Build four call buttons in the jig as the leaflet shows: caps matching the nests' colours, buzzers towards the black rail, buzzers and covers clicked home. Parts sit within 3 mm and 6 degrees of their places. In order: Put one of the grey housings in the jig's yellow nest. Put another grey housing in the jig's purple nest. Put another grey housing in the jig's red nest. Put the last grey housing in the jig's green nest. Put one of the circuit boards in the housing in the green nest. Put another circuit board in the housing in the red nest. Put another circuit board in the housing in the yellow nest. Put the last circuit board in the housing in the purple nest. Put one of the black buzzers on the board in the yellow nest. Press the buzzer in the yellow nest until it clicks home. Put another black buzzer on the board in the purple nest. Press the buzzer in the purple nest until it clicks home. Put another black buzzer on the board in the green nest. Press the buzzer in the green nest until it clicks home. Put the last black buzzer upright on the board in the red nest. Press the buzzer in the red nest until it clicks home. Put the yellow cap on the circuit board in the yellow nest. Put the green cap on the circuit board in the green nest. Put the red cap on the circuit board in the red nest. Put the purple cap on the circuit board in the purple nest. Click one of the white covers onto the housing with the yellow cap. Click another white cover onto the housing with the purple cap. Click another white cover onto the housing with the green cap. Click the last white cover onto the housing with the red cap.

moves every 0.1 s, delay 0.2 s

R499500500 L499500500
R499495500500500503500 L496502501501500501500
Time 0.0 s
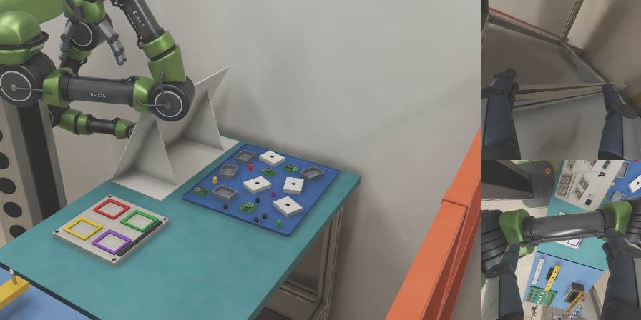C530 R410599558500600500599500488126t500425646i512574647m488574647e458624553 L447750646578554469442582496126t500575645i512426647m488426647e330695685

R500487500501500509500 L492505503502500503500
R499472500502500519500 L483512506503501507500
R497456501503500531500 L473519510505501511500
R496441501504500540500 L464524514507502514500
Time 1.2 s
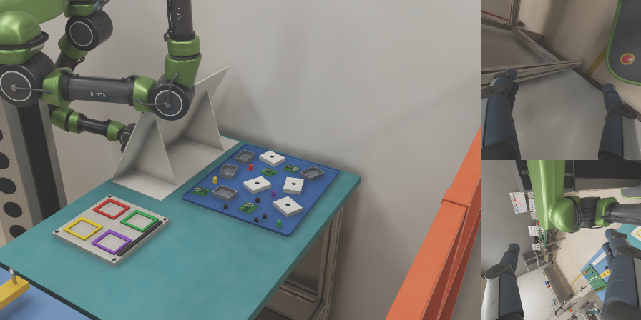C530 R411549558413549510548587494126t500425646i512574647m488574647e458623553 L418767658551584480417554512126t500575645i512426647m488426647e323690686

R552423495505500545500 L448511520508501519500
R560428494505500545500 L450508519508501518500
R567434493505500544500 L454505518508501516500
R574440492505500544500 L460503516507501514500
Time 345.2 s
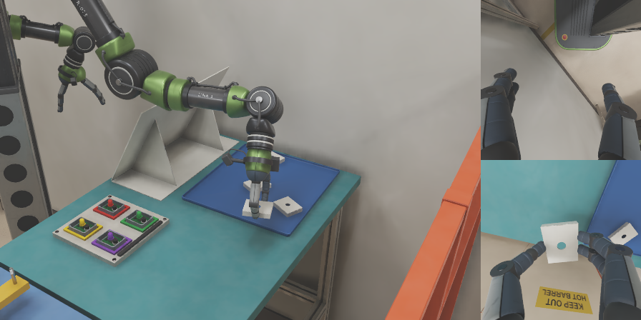C530 R509670498501600500524499597045t500470644i512531646m488531646e434608550 L362683674512599503403512477126t500575645i512426647m488426647e294594657

R430499484500516500500
R428500490499513500500
R425502496
R424503502500505501500
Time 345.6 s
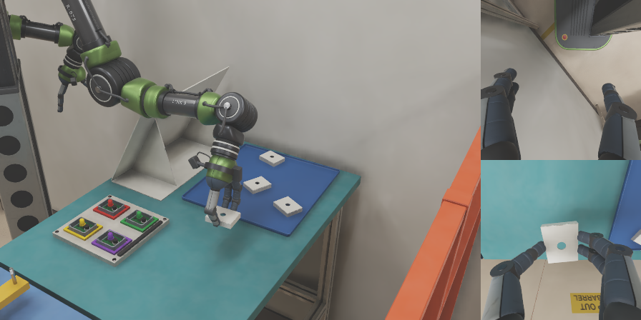C530 R488669491500600501547499588045t500470644i512531646m488531646e422613550 L362683674512599503403512477126t500575645i512426647m488426647e294594657

R424504507500502501500
R425505512
R426506516
R426507520
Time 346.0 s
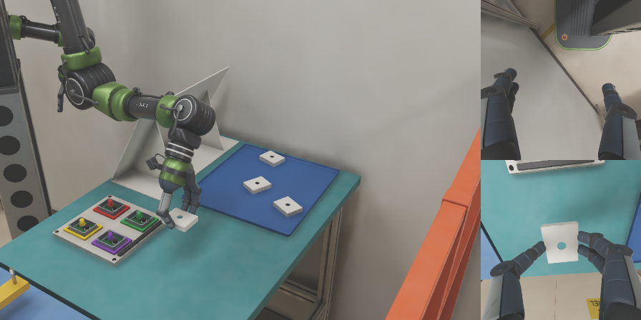C530 R463670490501600500554499584045t500470644i512531646m488531646e404619558 L362683674512599503403512477126t500575645i512426647m488426647e294594657

R428509524
R429510528
R432512530
R435513532
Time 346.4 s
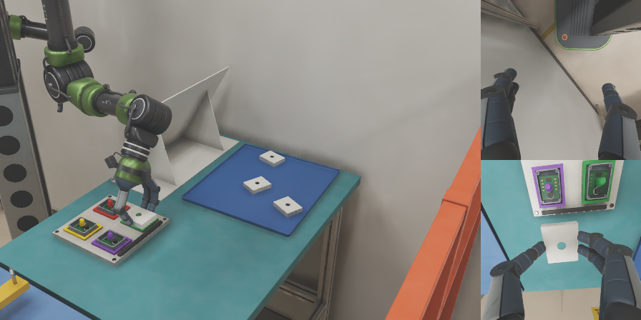C530 R438672496501600500554499584045t500470644i512531646m488531646e388620573 L362683674512599503403512477126t500575645i512426647m488426647e294594657

R442515531
R448516530
R457516526
R463517523
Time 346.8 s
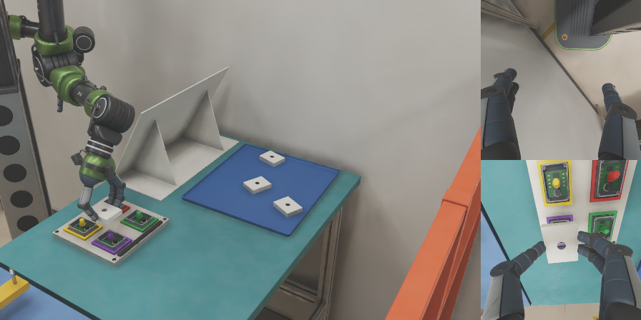C530 R417677507501600500554499584045t500470644i512531646m488531646e376616591 L362683674512599503403512477126t500575645i512426647m488426647e294594657

R472517518
R479518514
R488516509
R493513505
